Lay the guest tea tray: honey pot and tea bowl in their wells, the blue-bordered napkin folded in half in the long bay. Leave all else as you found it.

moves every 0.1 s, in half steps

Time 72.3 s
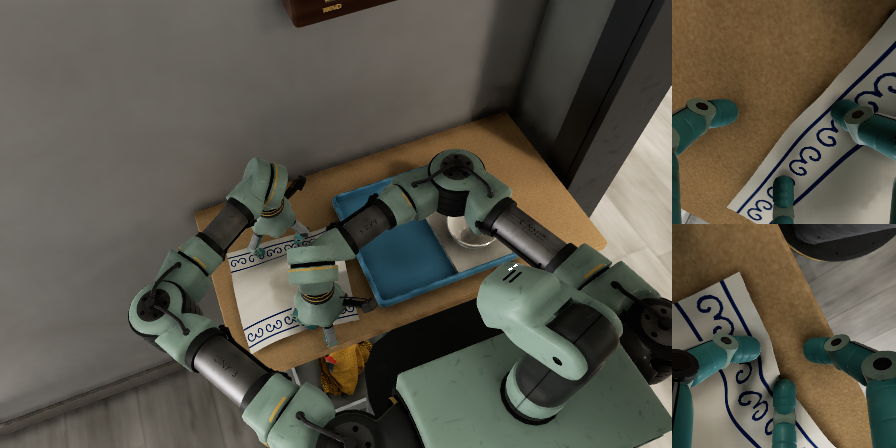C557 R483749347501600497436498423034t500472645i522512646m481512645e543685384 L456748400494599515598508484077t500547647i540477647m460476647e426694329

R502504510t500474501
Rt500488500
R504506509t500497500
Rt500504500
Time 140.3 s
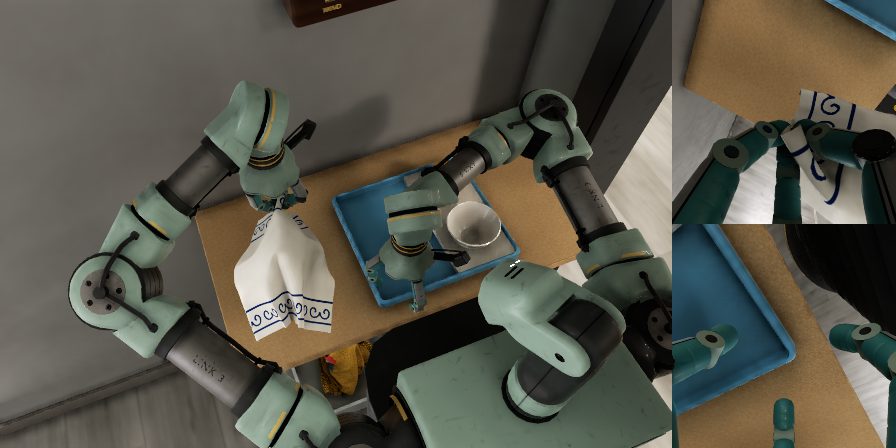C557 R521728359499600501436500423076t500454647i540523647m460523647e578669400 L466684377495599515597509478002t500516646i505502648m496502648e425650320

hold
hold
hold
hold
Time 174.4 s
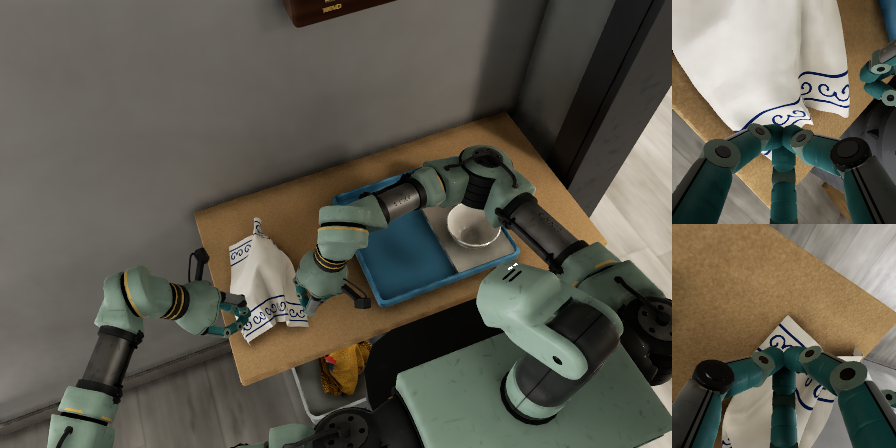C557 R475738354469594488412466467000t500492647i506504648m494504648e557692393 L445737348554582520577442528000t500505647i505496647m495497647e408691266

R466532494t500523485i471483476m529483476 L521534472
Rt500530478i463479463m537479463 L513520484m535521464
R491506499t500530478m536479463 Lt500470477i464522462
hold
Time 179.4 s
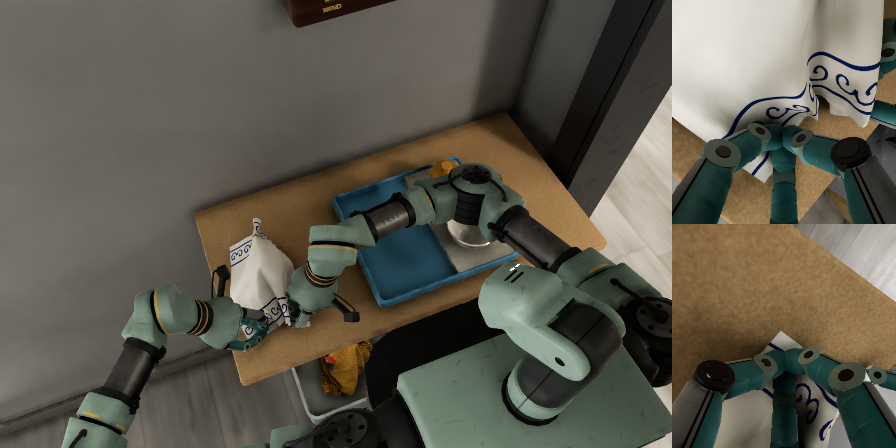C557 R471749353468594488412466467000t500495645i505503647m495503647e553700389 L451749347553582520577443528000t500505647i505497647m495497646e408695265

R514504503502500495500 L496504495
R519504505503500492500 L493504494m535520464
R521504505503500492500 L492504495
R522504506502500493500 L492504495
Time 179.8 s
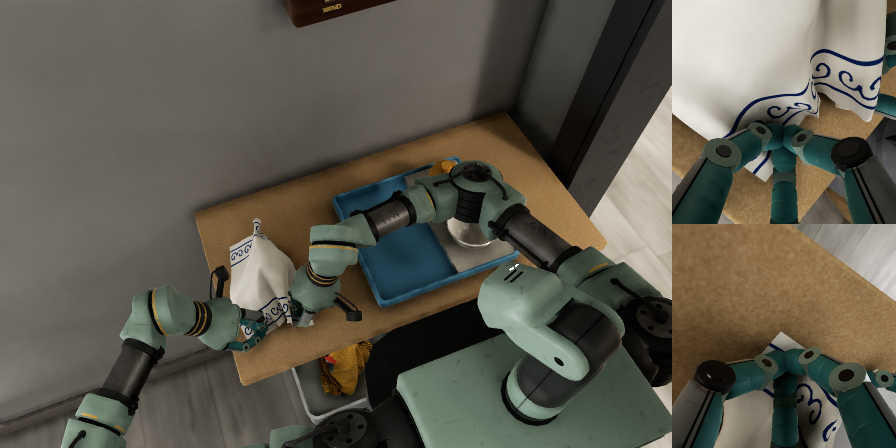C557 R473749354470595490411469467000t500496645i505504647m495504647e554699390 L450749346554582520577443528000t500506647i505498647m495497646e408694265

R521504505502500493500 L492504495
R521506505502500493500 L492504495
R521506505503500492500 L491502493
R521504505503500490500 L491504493
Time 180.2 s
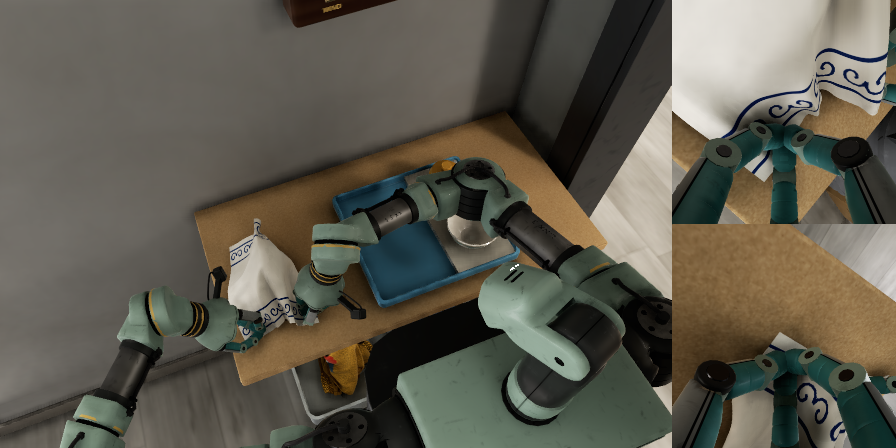C557 R476749354473596491410472466000t500496645i505504647m495504647e554698391 L449749346554582520577443528000t500506647i505498647m495497646e408694264

R522504506 L491504493
R522506506501500491500 L492504495
R522506506502500493500 L492504495
R521506505503500490500 L490504495
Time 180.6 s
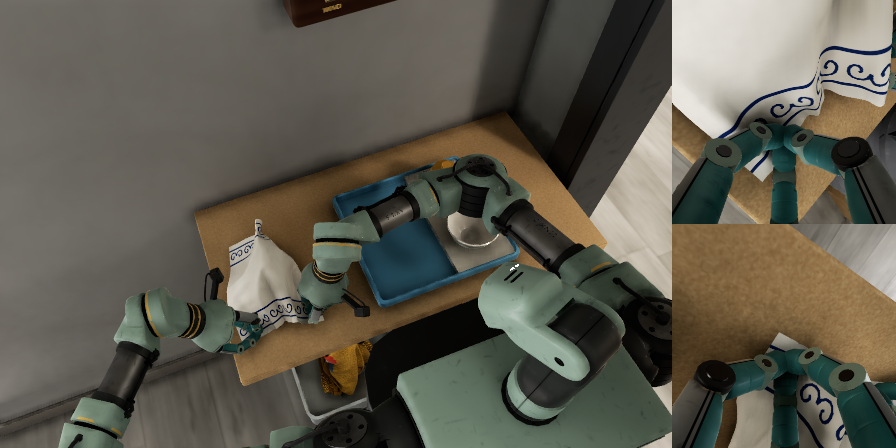C557 R478749355476597491410475466000t500496645i505504647m495504647e555696391 L448749345554582520577443528000t500506647i505498647m495497646e408694264

R521506505 L490504495
R521506505503502490500 L490504495
R522506506503502492500 L492504495
R524506506503500490500 L492504495
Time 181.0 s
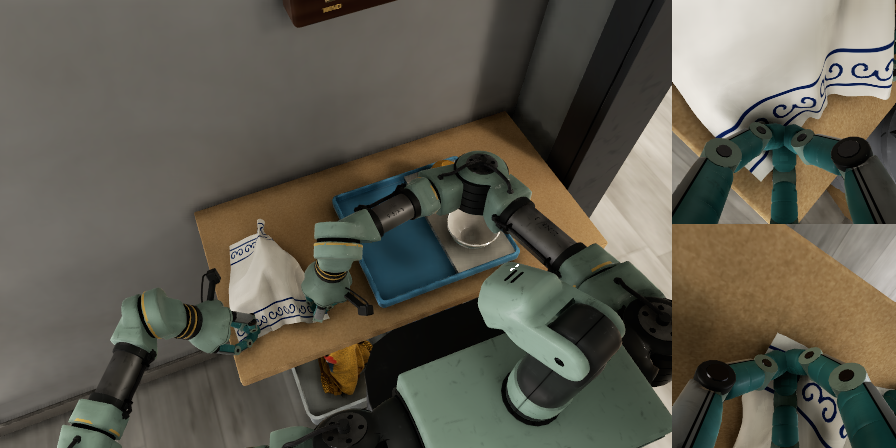C557 R480749356480598493409478466000t500496645i505504647m495504647e555695392 L447749345554582520577443528000t500506647i505498647m495497646e408693263

R524506506503500492500 L491504493
R522506506503500490500 L491504493
R521506505 L489504494
R521506505503500490500 L489504494
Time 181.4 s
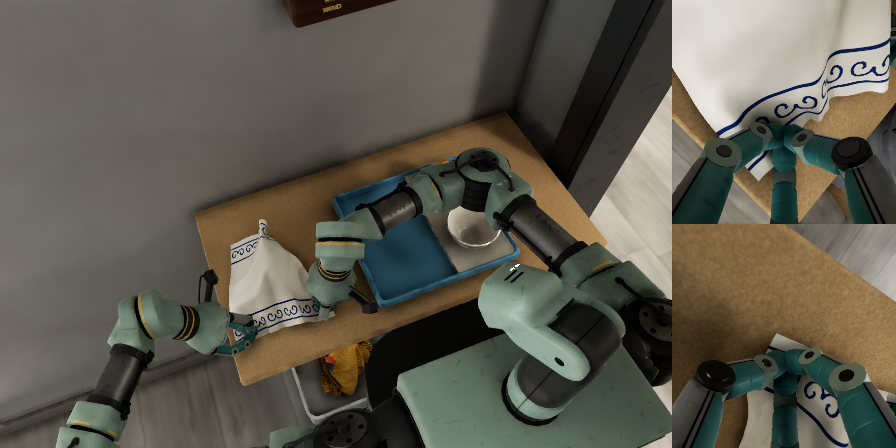C557 R483749357483598494408482465000t500496645i505504647m495504647e556693392 L446749344554582520577443528000t500506647i505498647m495497646e408693263

R523506504 L489504494
R524506506503500490500 L491504493
R522506506 L492504495
R519506505502500493500 L492502495
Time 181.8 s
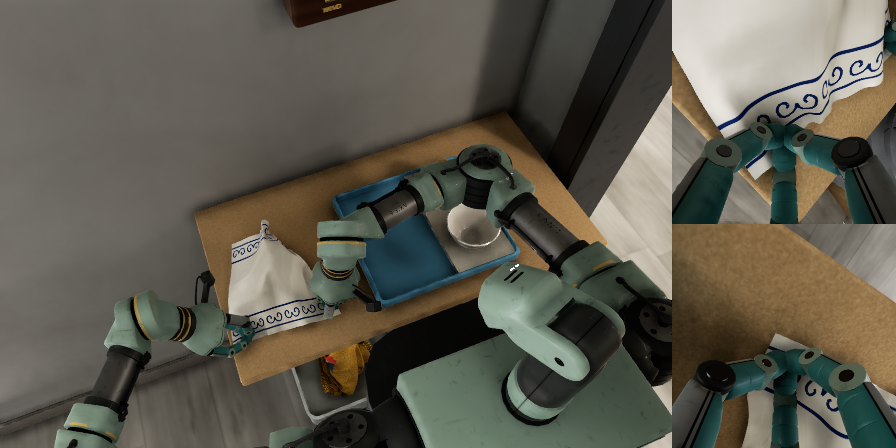C557 R486749358487599496407486465000t500496645i505504647m495504647e556692393 L444749344554582520577443528000t500506647i505498647m495498646e409693262

R517506504502500493500
hold
hold
hold
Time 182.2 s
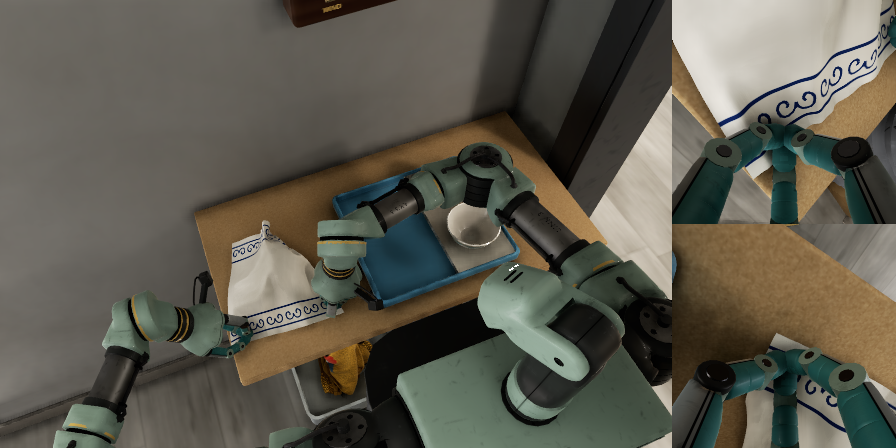C557 R487749359489599496407488465000t500496645i505504647m495504647e557691393 L443749343554582520577443528000t500506647i505498647m495497646e409693262

hold
L499504498
R508506499
R511504500
R513506501
R516506502
R517506504
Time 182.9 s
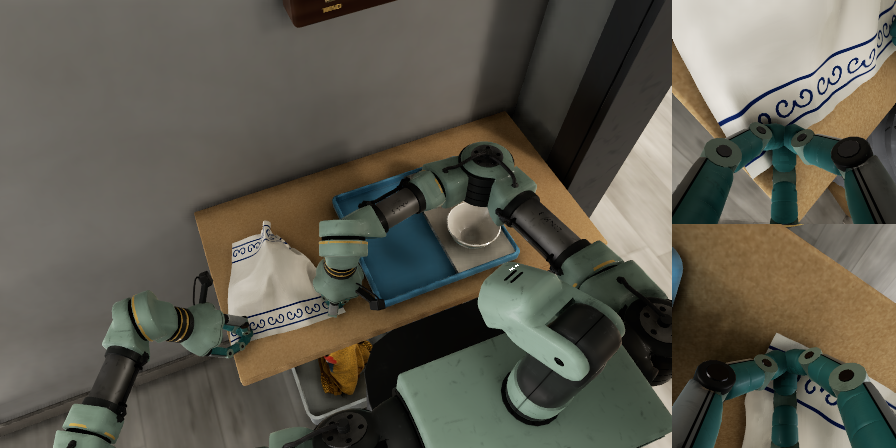C557 R488749359489599496407489465000t500496645i505504647m495504647e557691393 L443749344554582520577443528000t500506647i505498647m495497646e409693262

R519504505
R517506504 L499502498
R514506503
R511506502 L499504498
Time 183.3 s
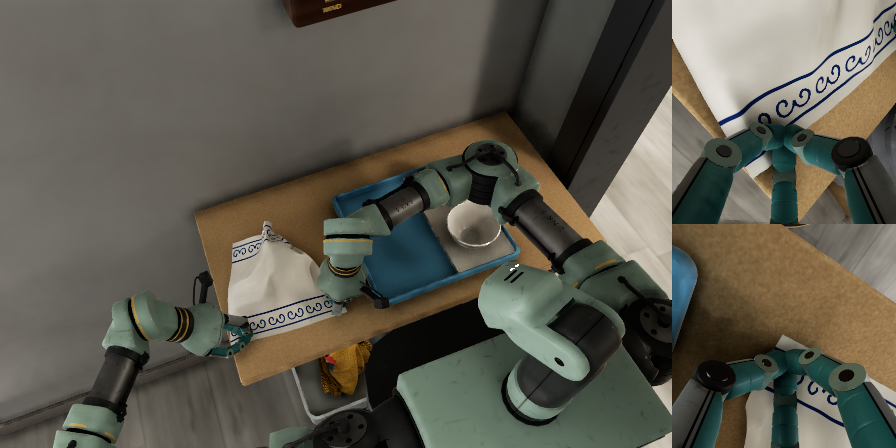C557 R490749359489599496407489465000t500496645i505504647m495504647e559691394 L443749344554582520577443528000t500506647i505498647m495497646e409693262

hold
hold
hold
R509494501 L499488498
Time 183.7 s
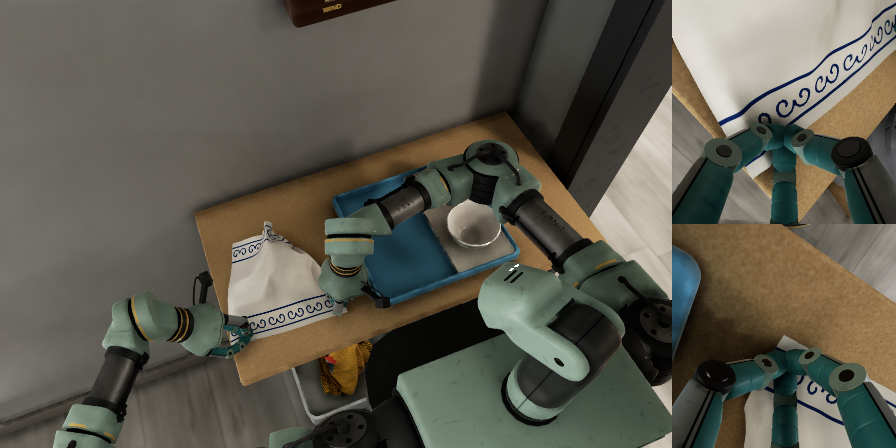C557 R490749360489599496407488465000t500496645i505504647m495504647e559691394 L443749344554582520577443528000t500506647i505498647m495498646e409693262

R509482501 L497474499
R506466500 L496458501
R501452502501500502500 L498448505
R496450512500500504500 L493448516
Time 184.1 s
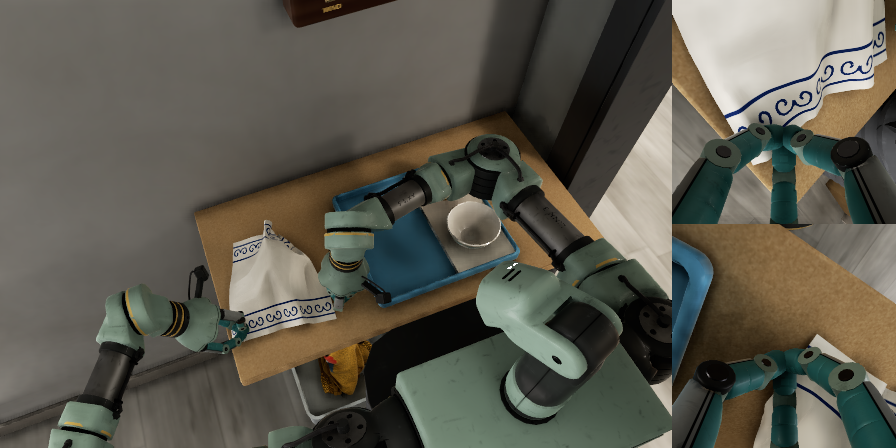C557 R491744360490599496407489465000t500495645i505503647m495503647e560688395 L442743344553582520577443529000t500505647i505497647m495497646e408691262

R492454529498500507500 L485454532
R484462551495502510500 L473462551
R478468564494502513500 L464470568
R472474571492500514500 L461476577i464521462
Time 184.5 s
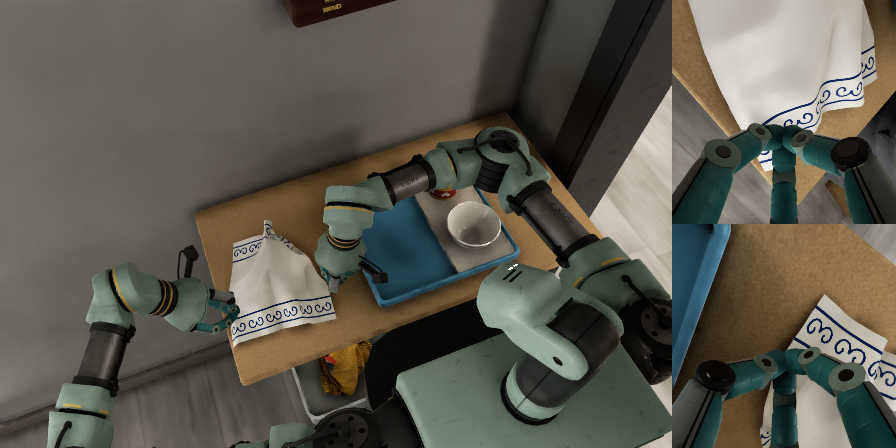C557 R488738368484599494407483466000t500495645i505503647m495503647e563685396 L438737352553582520577443528000t500505647i505497647m495497646e408693269

R469478570495500515500 L462482579502500499500
R467486564494500513500 L467486575
R467492558496500512500 L473490568
R467496554497500510500 L481494567
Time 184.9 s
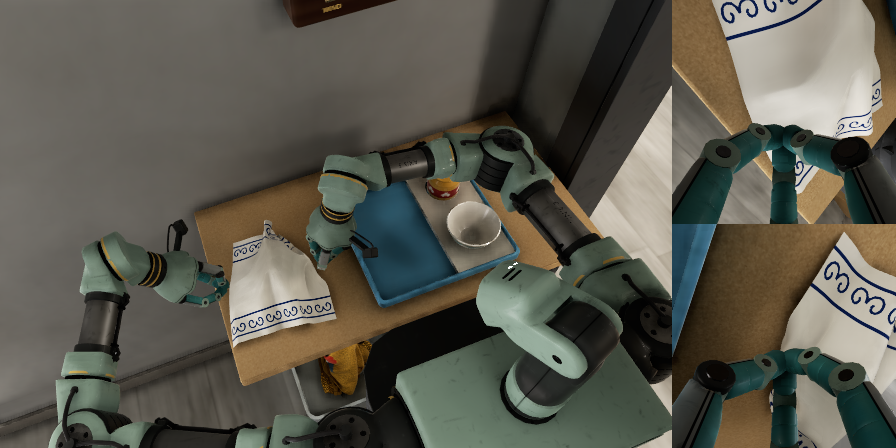C557 R482736379477597491409476467000t500495645i505503647m495503647e565686397 L432735365554582520577442528000t500505647i505497647m495497646e408695282

R467500552497500510500 L486498570
R465502552497500510500 L492502572
R465504554497500510500 L494504573
R464506555497500510500 L498508576
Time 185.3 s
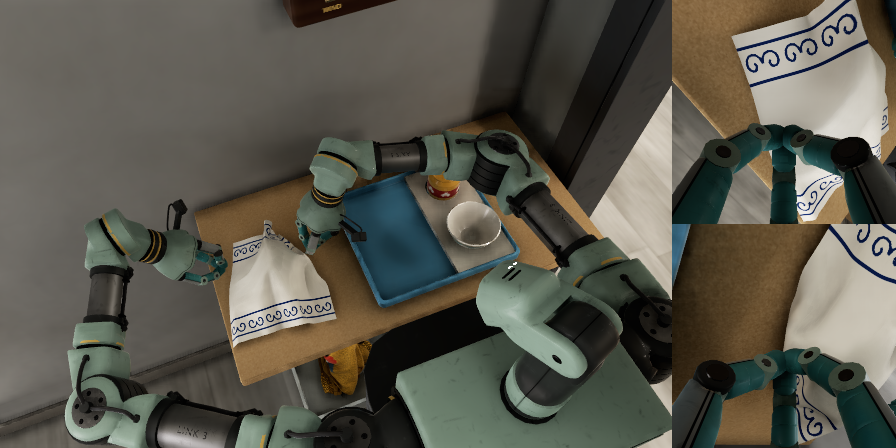C557 R476737388473596489410471467000t500495645i505503647m495503647e563687396 L430736377554582520577442528000t500505647i505497647m495497646e410696294

R465508552499500509500 L501510573
R468510545498500507500 L503512563
R474510534 L504510548
R486506520 L503506529
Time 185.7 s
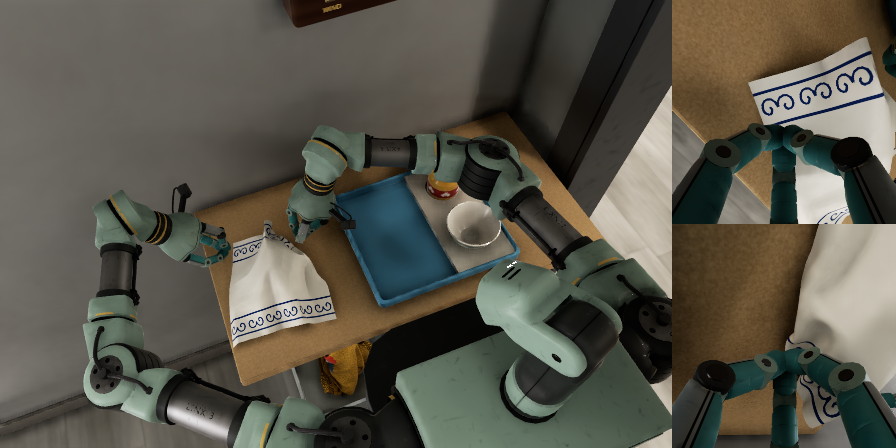C557 R470739395470594488411467467000t500495645i505503647m495503647e559689394 L430738387554582520577442528000t500505647i505497647m495497646e413696305

R495502508501502502500
L503498503
hold
hold
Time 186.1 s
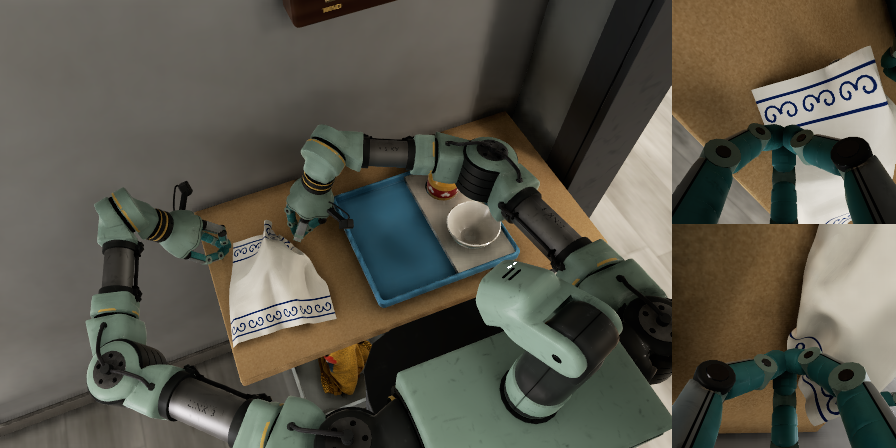C557 R470739396469594488411467468000t500495645i505503647m495503647e558689394 L430739388554582520577443528000t500505647i505497647m495497646e414697307

hold
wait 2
R499498496 L507498502
R496498495 L510500505
R491500493501498502500 L514500508
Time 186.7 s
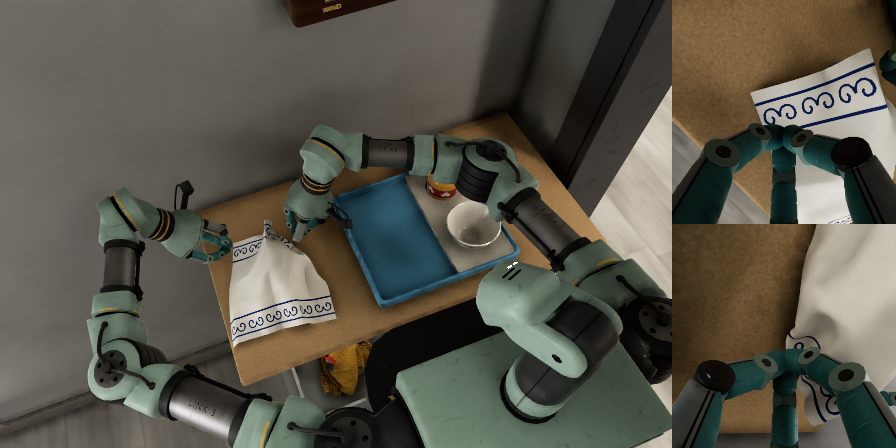C557 R469739396469594488411467468000t500495645i505503647m495503647e558689394 L431739389554582520577443528000t500505647i505497647m495497646e414697308

R492502495 L514502508498500501500
R492502495 L513502506
R492502495 L513502506
R492502495 L513502506
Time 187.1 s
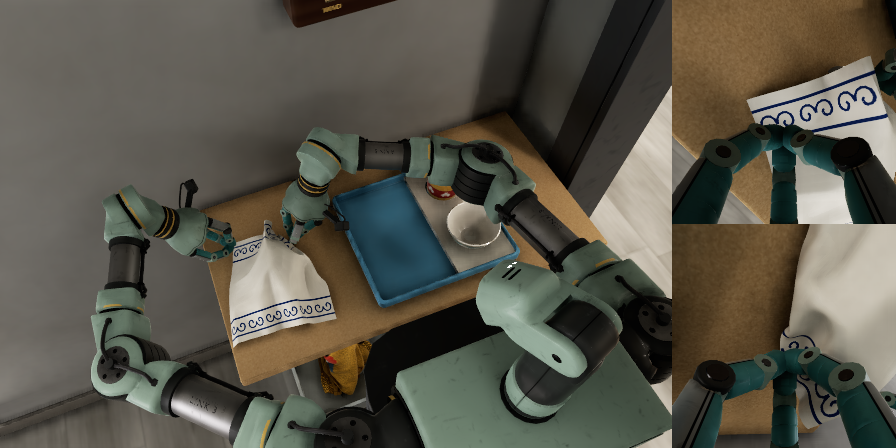C557 R467740395468594488412466467000t500495645i505503647m495503647e556689393 L432740390554582520577443529000t500505647i505497647m495497646e415697309

R491504493 L516504507
R492506495 L514506508
R492506495 L514506508
R492506495 L511506506
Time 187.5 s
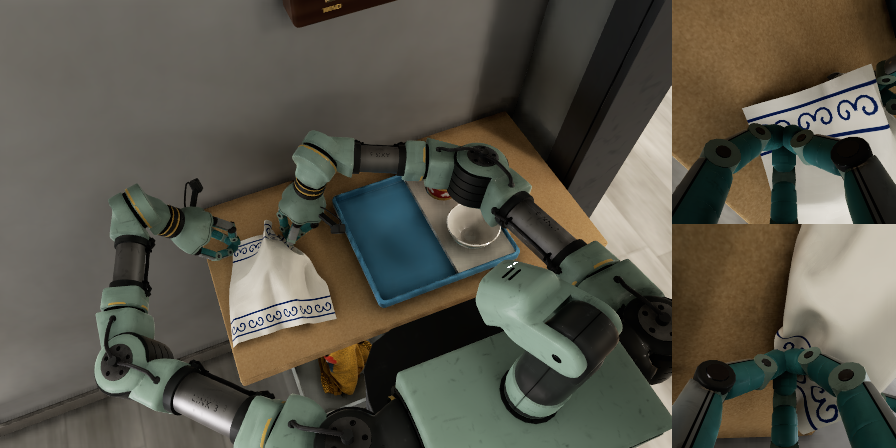C557 R465741395468594488412466467000t500495645i505503647m495503647e554690391 L434741391554582519577443529000t500505647i505497647m495497646e416698310

R492506495 L510506505
R492506495 L510508503
R492508495 L510508503
R494508496 L510510503499500498500
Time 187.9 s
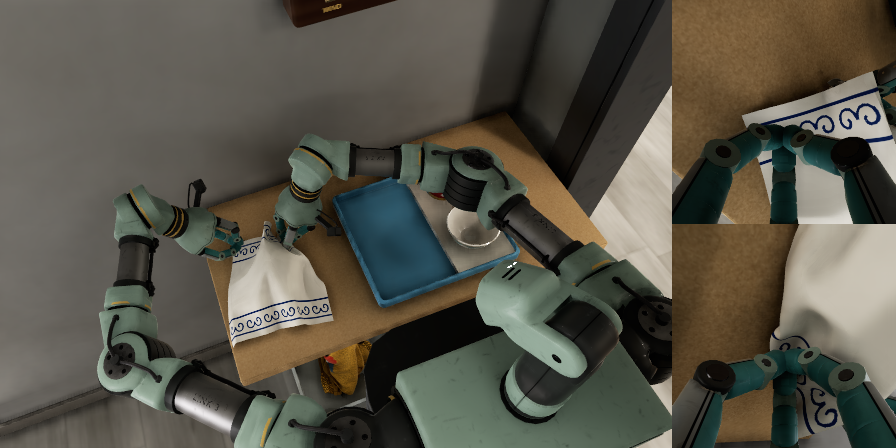C557 R463743394468594488412466467000t500495645i505503647m495503647e552691390 L435743393554582519577443529000t500505647i505497647m495497646e416699311

R494510496 L509510501
R494510496 L506512500
R493510494 L506512500
R495510493501500502500 L506510500
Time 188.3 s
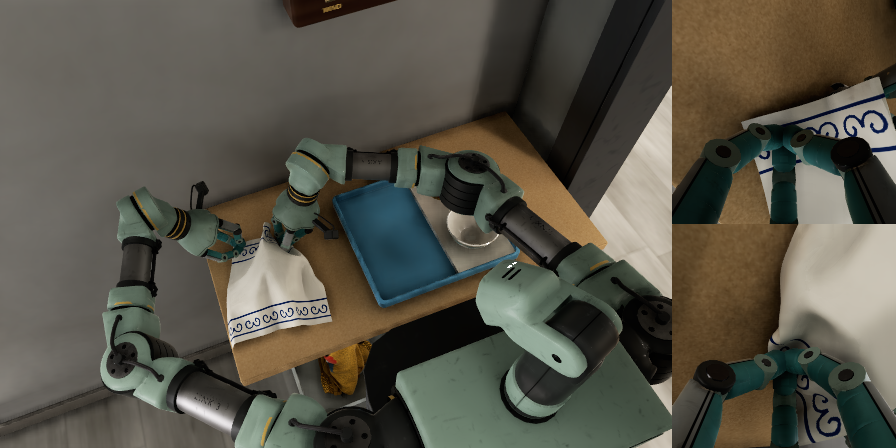C557 R462745393468594488412466467000t500495645i505503647m495503647e551692389 L436745393554582519576442529000t500505647i505497647m495497646e417700312

R496508495 L506510500
R499510496 L506510500
R497508497 L508510499
R499506496 L506508498
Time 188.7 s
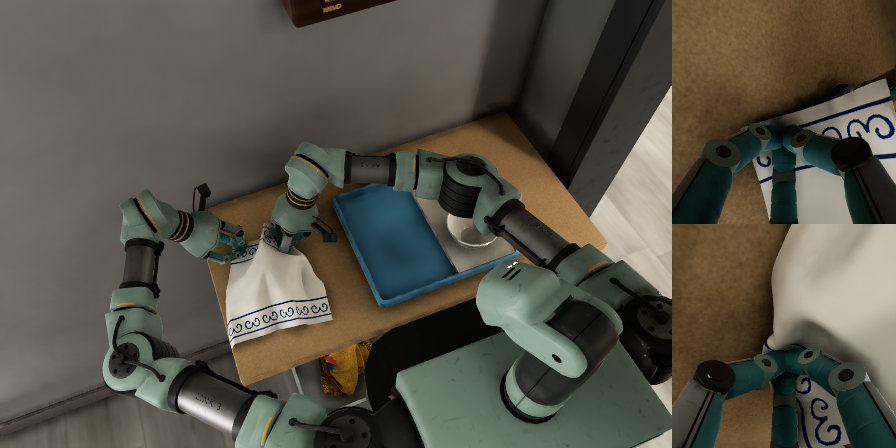C557 R461747393468594488412466467000t500495645i505503647m495503647e550693389 L437747393554582519576442529000t500505647i505497647m495497646e417702312

Li463522462
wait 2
R504498499
R504500499 L504500499
R504504499 L504502499
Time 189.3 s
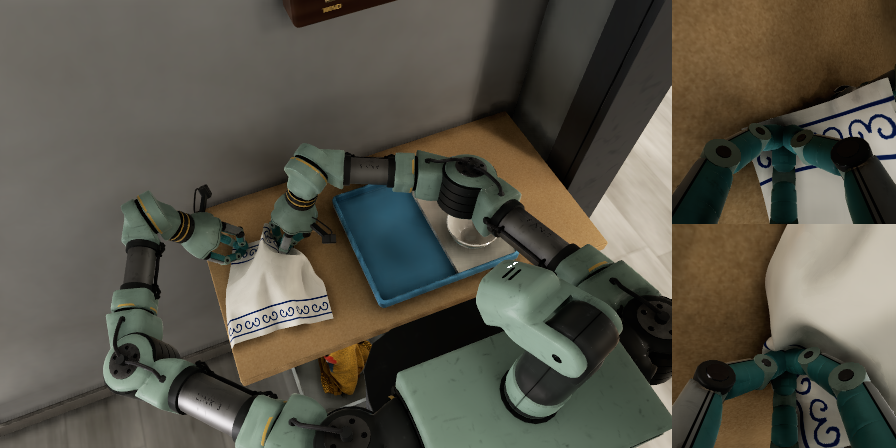C557 R461747393468594488412466467000t500495645i505503647m495503647e550694388 L437748393554582519576442529000t500505647i505497647m495497646e417702312

R504506499 L504506499
R502508499 L502506499
R502506499 L502508499
R502508499
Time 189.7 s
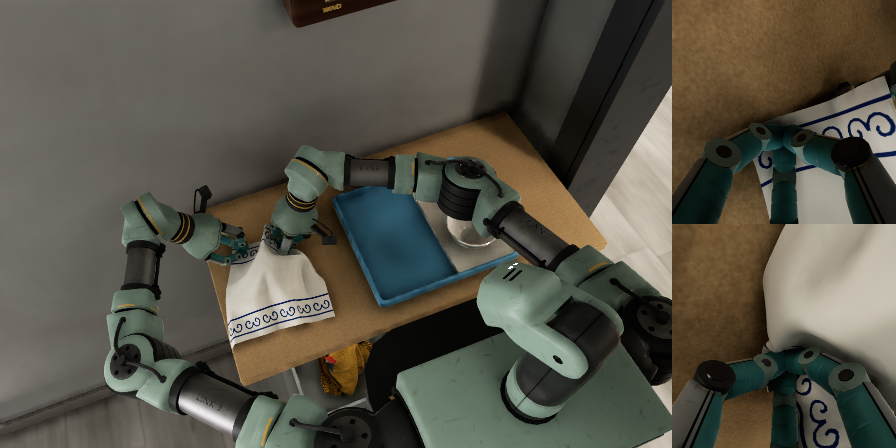C557 R461749393468594488412466467000t500495645i505503647m495503647e550695388 L437749393555582519576442529000t500506647i505498647m495497646e417702312

R502508499
L504506499
R501506497
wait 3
R504504499 L501506497
R506504500499500498500 L499506498
R510504503500500496500 L496506495
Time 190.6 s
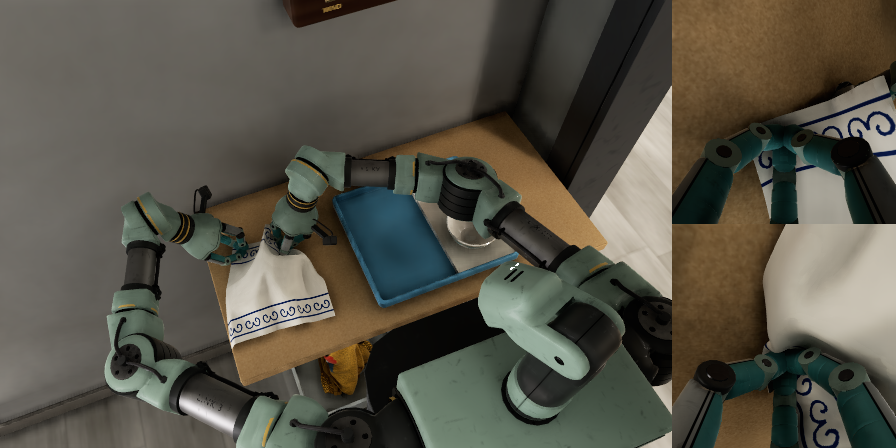C557 R461749393468594488412466467000t500496645i505504647m495504647e550695388 L437749393555581520576442529000t500506647i505498647m495497646e417702312

R512506504502500493500 L492504495
R517504506 L489504494
R519504505503500492500 L486506492
R520506507 L486506492
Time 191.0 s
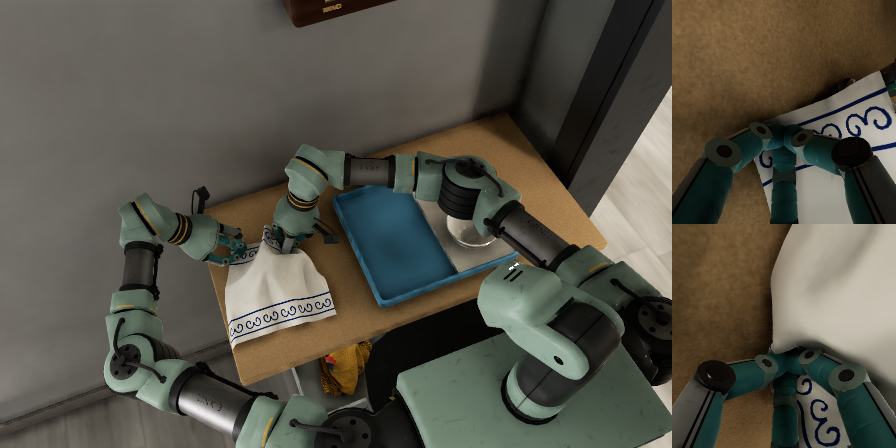C557 R462749394470595489411468466000t500496645i505504647m495504647e550694388 L435749392555581519576442528000t500506647i505498647m495497646e417702311

R520506507503500492500 L486506492
R521506509502502493500 L484504491
R521506509503502490500 L484506491
R521506509 L484506493
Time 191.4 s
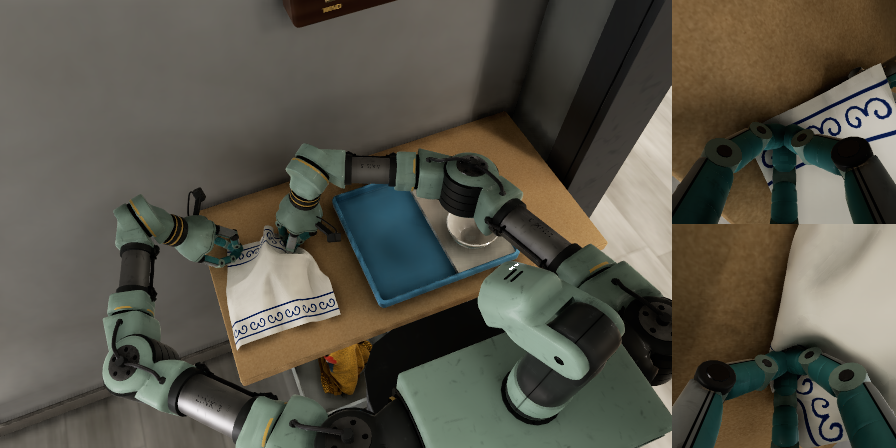C557 R465749395473596490410472466000t500496645i505504647m495504647e550693389 L433749392555581520576442528000t500506647i505498647m495497646e417702311

R521506509503500492500 L486506492
R521506509503500492500 L486506492
R521506509503500490500 L486506492
R521506509 L486506491
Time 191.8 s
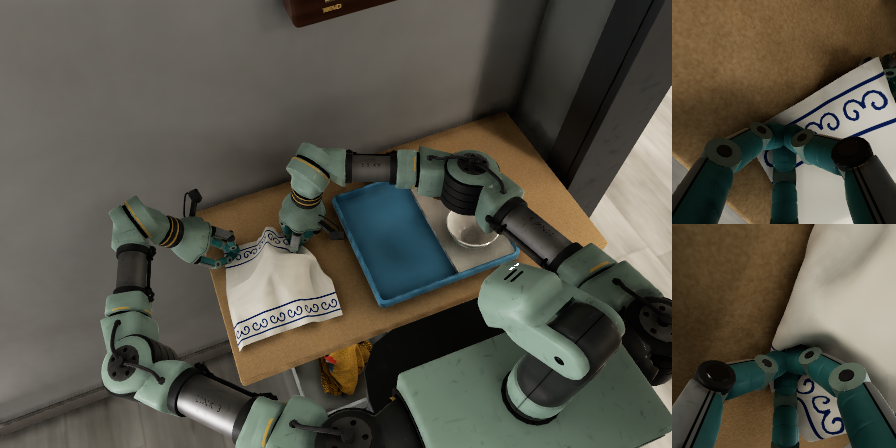C557 R467749395476597492410475466000t500496645i505504647m495504647e550691389 L432749391555581520576442528000t500506647i505498647m495498646e417701311

R521506509503502490500 L484506491
R521506509 L484506491
R521506509503502492500 L484504493
R521506509503500492500 L484506491
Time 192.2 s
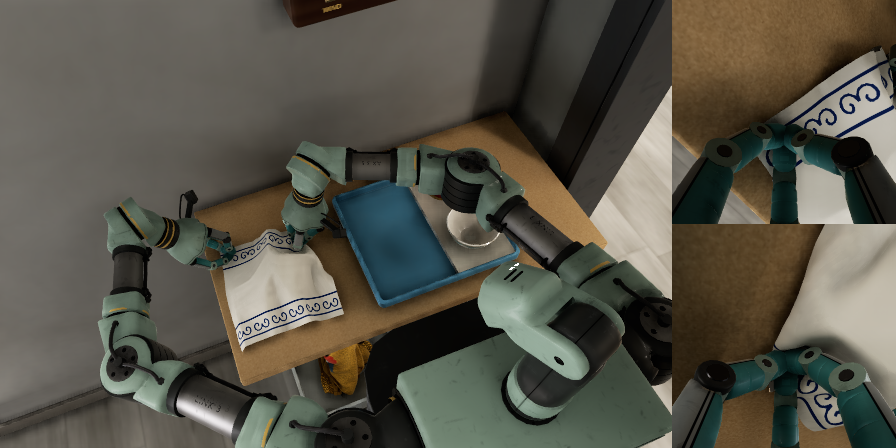C557 R469749397480598493408479466000t500496645i505504647m495504647e551690389 L430749390555581520576442528000t500506647i505498647m495498646e416701311

R521506509503500490500 L486506491
R521506509503500490500 L486506491
R521506509 L486504491
R521506509503500492500 L484506491
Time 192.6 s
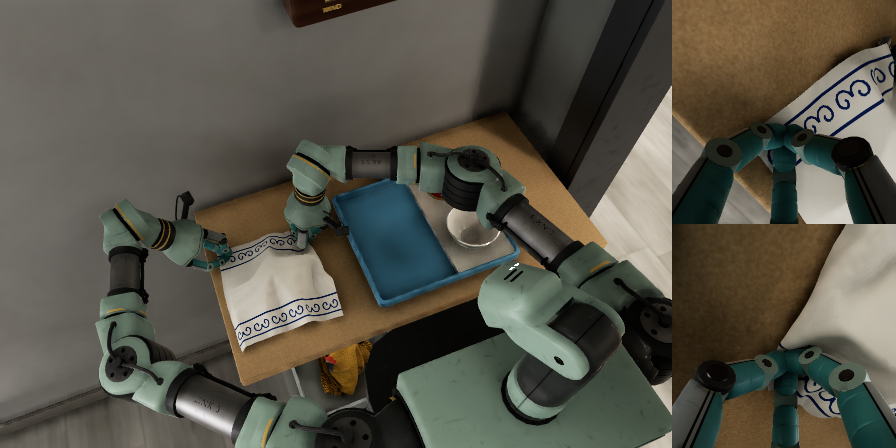C557 R471749398484599494408483465000t500496645i505504647m495504647e551689389 L428749390555581520576442528000t500506647i505499647m495498646e416701310

R521506511503502492500 L484506491499498503500
R521506509503502490500 L484506493
R521506509 L484504491
R517506506502500493500 L486506492
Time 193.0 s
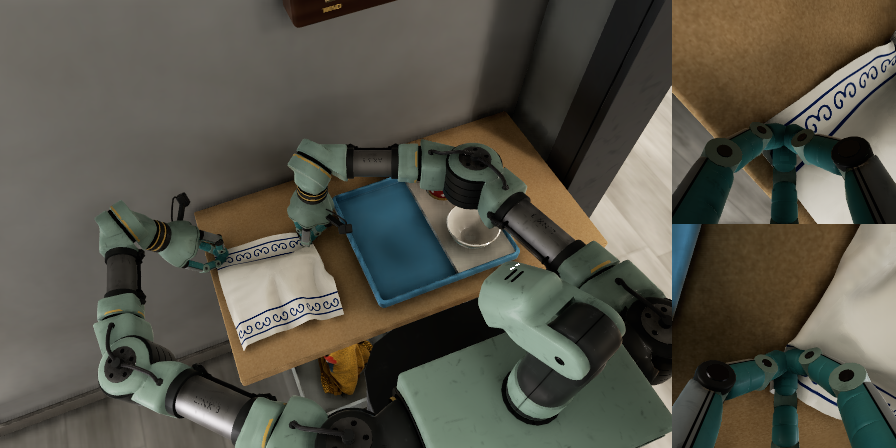C557 R474749399487599495407487465000t500496645i505504647m495504647e551688390 L426749389555581520576442528000t500506647i505499647m495498646e416700310

R517506506 L488506492
R515506505502500495500
hold
hold
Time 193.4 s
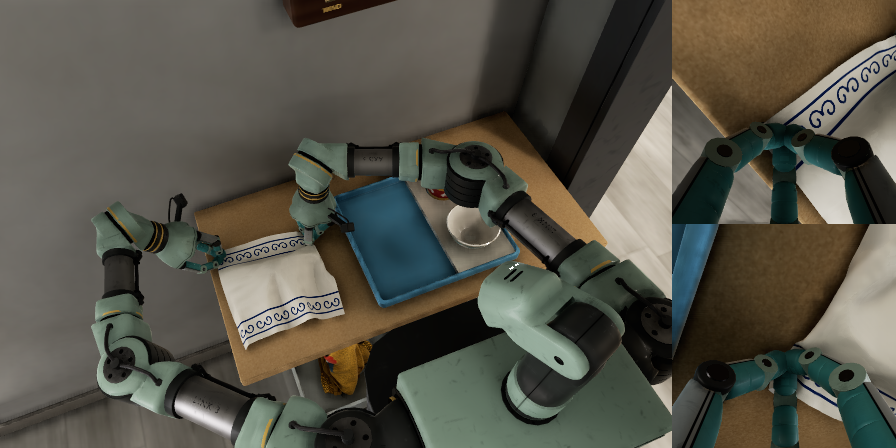C557 R475749400489599496407488465000t500496645i505504647m495504647e551687390 L425749388555581520576442528000t500506647i505499647m495498646e416700310

hold
R507506502
R511506502
R515506505
R517506506 L497504497
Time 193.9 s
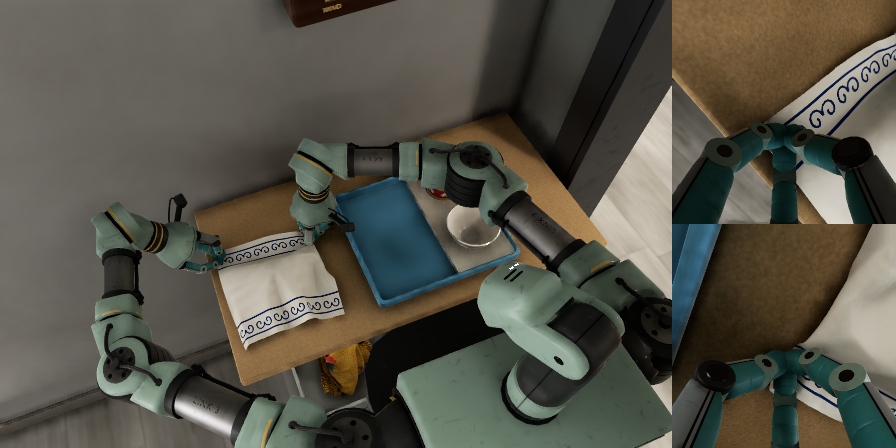C557 R476749400489599496407489465000t500496645i505504647m495504647e552687390 L425749388555581520576442528000t500506647i505499647m495498646e416700310

R517506506
R517506504 L497506497
R517506504
hold
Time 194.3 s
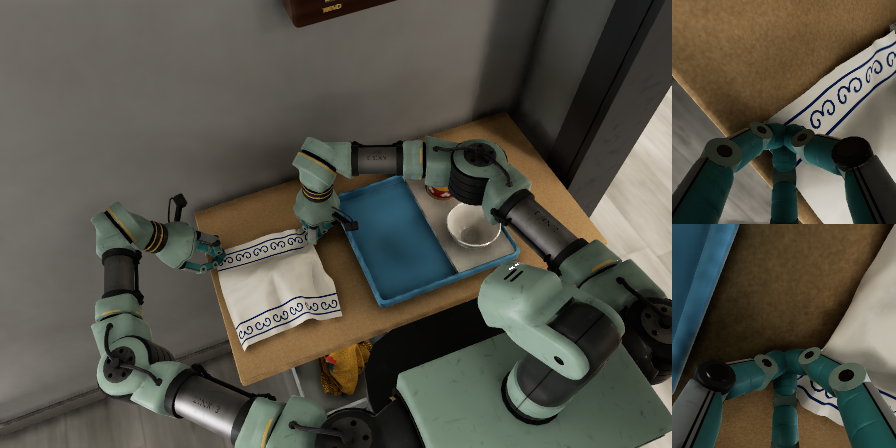C557 R477749400489599496407489465000t500496645i505504647m495504647e553687391 L425749388555581520576442529000t500506647i505499647m495498646e416700310

hold
hold
hold
R506490500 L497498497
R506474500 L497490497
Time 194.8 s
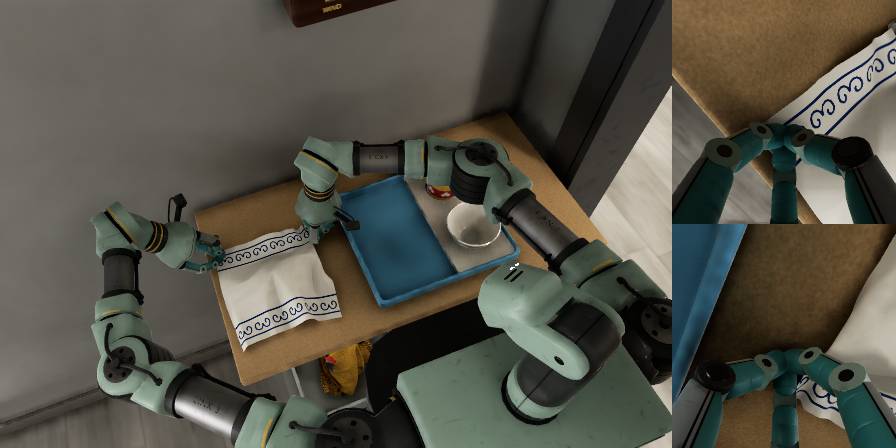C557 R478749401490599496407489465000t500495645i505504647m495504647e554687392 L424749388555581520576442529000t500506647i505498647m495498646e416700310

R506454498 L497476497
R506440493500498500500 L501466497
R516438485500496500500 L507458495
R528442474502492499500 L510458494
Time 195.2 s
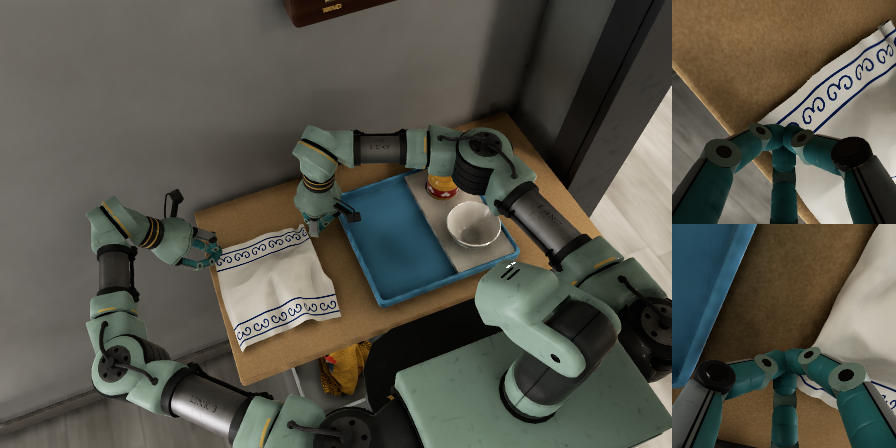C557 R479740400490599496407489464000t500495645i505504647m495504647e555682392 L424744388554582520576442529000t500506647i505497647m495497646e415698309

R543450462502486499500 L515462488
R554454451502482499500 L519466482
R566460444502478499500 L521468472i464521462
R572462437502478499500 L526470468
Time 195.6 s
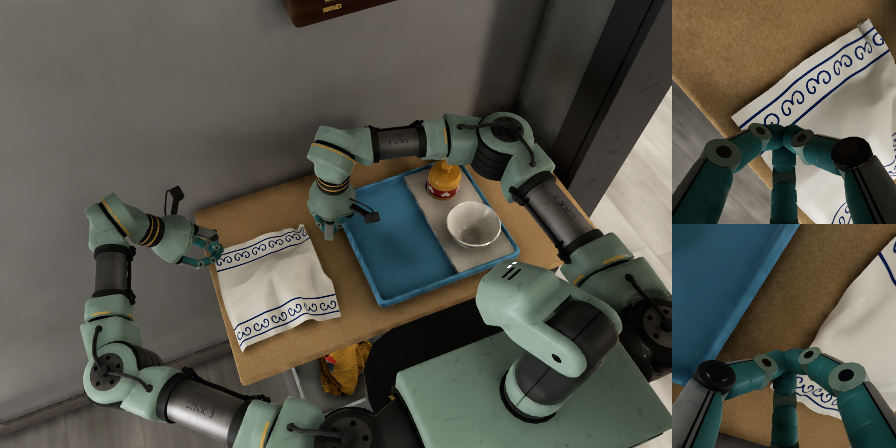C557 R486734393491600497411490456000t500495645i505504647m495504647e562676396 L426740386554582520577443529000t500506647i505497647m495497646e414696306

R575468434503476497500 L531474464501502502500
R573472435503476497500 L535478463
R570478438503478497500 L535482463
R569484441501480497500 L536486465
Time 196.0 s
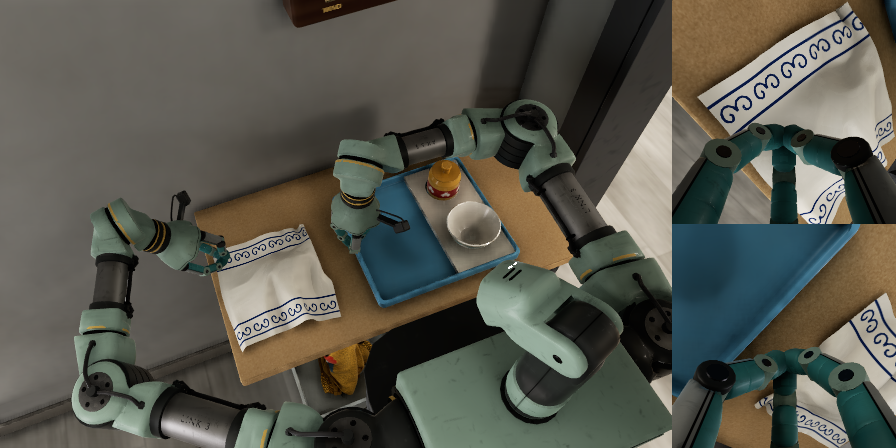C557 R499729382492600498418492444000t500495645i505504647m495504647e571673399 L431736380553582520577443528000t500506647i505497647m495497646e411695299

R566488444500480496500 L532490466
R564490445500480496500 L531492469
R564490445502482495500 L531496469
R564490443502482495500 L531498471
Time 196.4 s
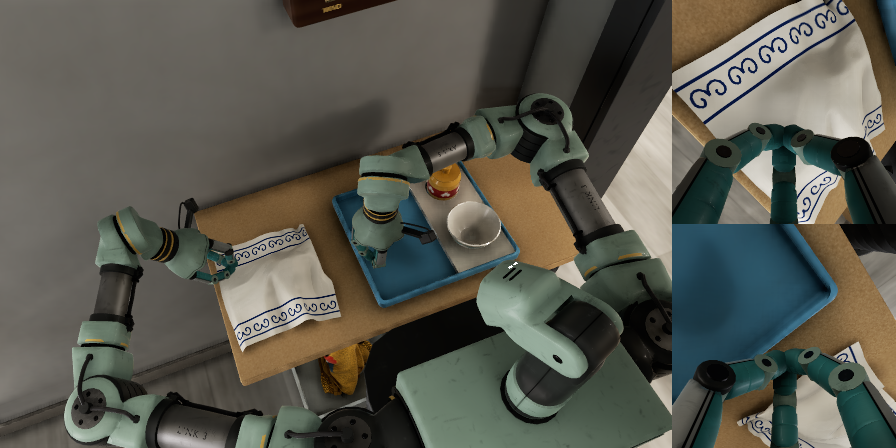C557 R508728374494600498424494436000t500495645i505504647m495504647e577671400 L435735375553582519577443528000t500506647i505497647m495497646e410696294

R566490444502482495500 L531500469
R566492444502482493500 L531502469
R569494445502482493500 L531506469
R567496446503482492500 L531508471
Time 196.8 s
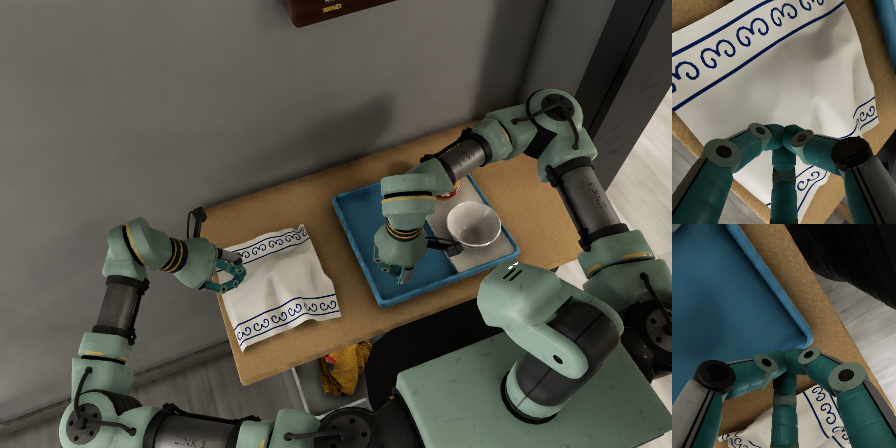C557 R520726364498600499431498428000t500495645i505504647m495504647e580669401 L441736370553582519577443528000t500506647i505497647m495497646e409697289

R559496453502484495500 L528510474
R548496464502488495500 L522506481
R530496478 L516504487
hold
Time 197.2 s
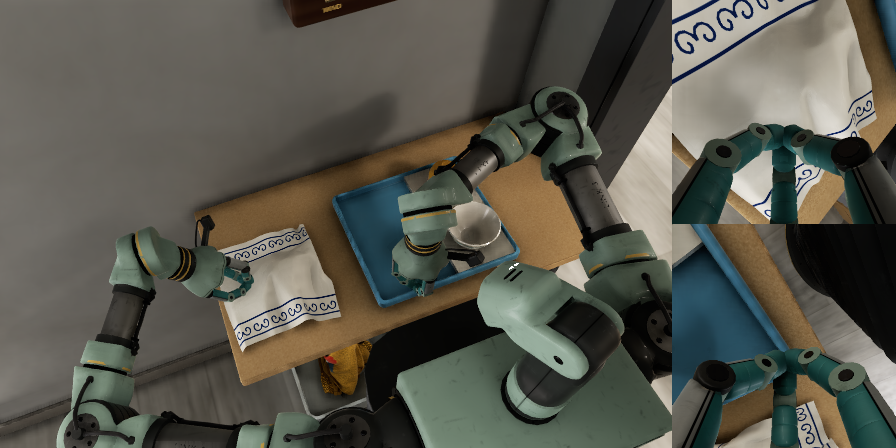C557 R527726359500600501436501423000t500495645i505504647m495504647e582668401 L444738367553582519577443528000t500506647i505497647m495497646e409697285

hold
hold
hold
R492498507500502500500 L504498499
R481498518499506503500 L504498500
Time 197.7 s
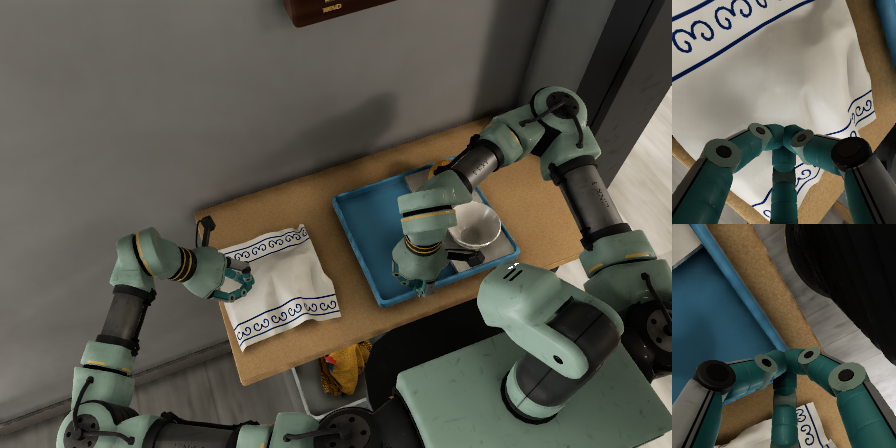C557 R527726359501600501436501424000t500495645i505504647m495504647e582668401 L444738367553582519577443528000t500506647i505497647m495497646e409697285

R465500531499512503500 L508500503
R454502542498514505500 L508502505
R444504548498518505500 L508504505500498500500
R441502551498518505500 L508504503
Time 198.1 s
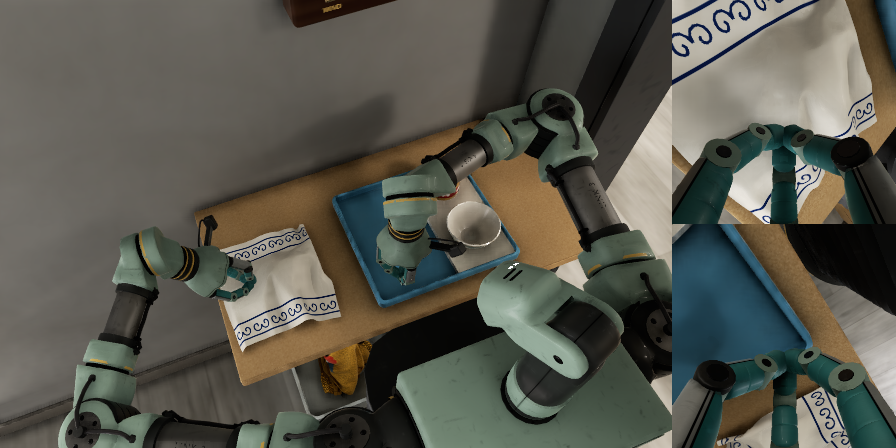C557 R519727366499600499430498429000t500495645i505504647m495504647e581669401 L445739368553582520577443529000t500506647i505497647m495497646e409698286

R439502552498518505500 L507504502
R439502552500518504500 L507504502
R439504552500518506500 L505506502
R441504551500516504500 L505506502
